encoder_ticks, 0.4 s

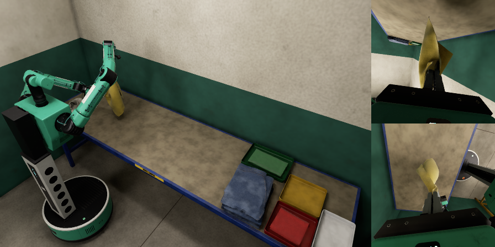R joints 132 14 -112 66 138 -96 -62, 621 -52 514, -6 13 -99, -95 -33 1, 2. L joints 95 55 -107 120 40 -2 46, 580 68 272, 43 -87 -25, 89 45 0, 3. Torso joints 635. Base. Camera -602 -1577 1470, 65 43 -63, 55 -84 0
3553,2212,770,2796,3618,960,1346,2,3125,2672,832,3413,2499,2020,2573,3,635,0,0,2048

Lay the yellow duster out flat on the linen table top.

3554,2213,772,2792,3620,959,1345,2,3141,2669,815,3412,2506,2021,2577,7,635,0,0,2048
